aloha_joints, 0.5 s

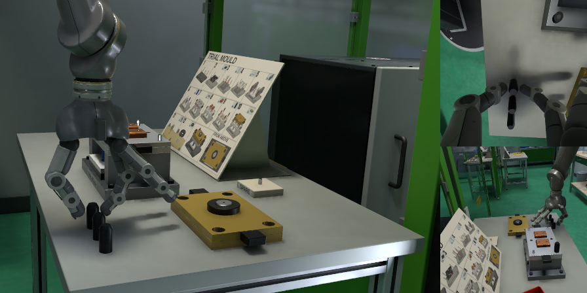R joints 50 40 -4 117 0 27 -57, 341 -379 42, 0 0 -100, 99 -15 0, 25, tips 0 -25 176, 30 124 157, 0 23 178, -30 124 157. Torso joints 809. Camera 41 -1190 340, 55 81 -22, 83 -55 5
[0.866, 0.704, -0.075, 2.034, -0.001, 0.472, -1.001, 0.16, 0.000, -0.025, 0.176, 0.030, 0.124, 0.157, 0.000, 0.023, 0.178, -0.030, 0.124, 0.157, 0.809]

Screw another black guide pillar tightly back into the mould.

[0.868, 0.706, -0.074, 2.036, 0.001, 0.466, -1.001, 0.09, 0.000, -0.019, 0.176, 0.030, 0.124, 0.157, 0.000, 0.016, 0.178, -0.030, 0.124, 0.157, 0.809]
